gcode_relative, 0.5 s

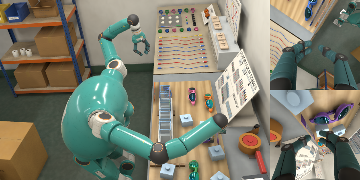R 612 -139 117, 0 57 -82, -96 23 16, 22, tips 0 -20 145, 12 19 146, -12 19 147. L 228 422 268, 18 0 -98, -85 -50 -16, 16, tips 0 17 145, 12 -16 146, -12 -16 147. Base. Camera 421 -1213 1220, -13 79 -60, 99 9 -11

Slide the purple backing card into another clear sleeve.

T1 G91 G1 X28.4 Y-25.6 Z-29.6 A-2.3 B-6.2 C10.7 S22.1
T2 G91 G1 X0.0 Y0.0 Z0.0 A0.0 B0.0 C0.0 S16.0
